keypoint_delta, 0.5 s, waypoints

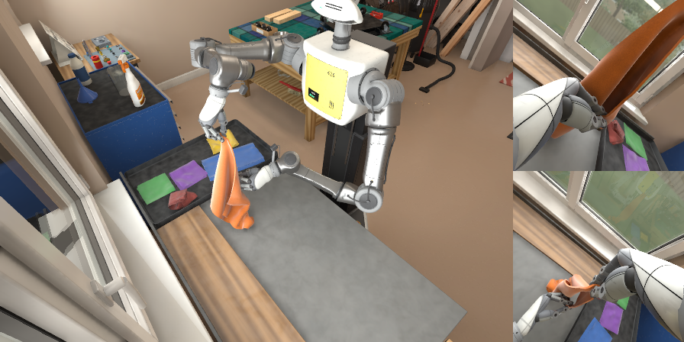R -167 648 809, 16 98 13, -74 21 -64, 0, tips 17 44 135, 26 59 137, 6 57 135, -11 51 132. L -146 890 832, -89 29 34, 35 0 94, 0, tips 17 -42 136, 26 -55 136, 7 -56 137, -11 -52 131. Base. Camera 1061, -5 72 70, 100 7 0

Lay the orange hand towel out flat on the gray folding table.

R497488503506501494503501498t503527489i495481492m500493497r500501500 L530456473523538511520538513t503474490i496514495m499508496r500500500 B500500500
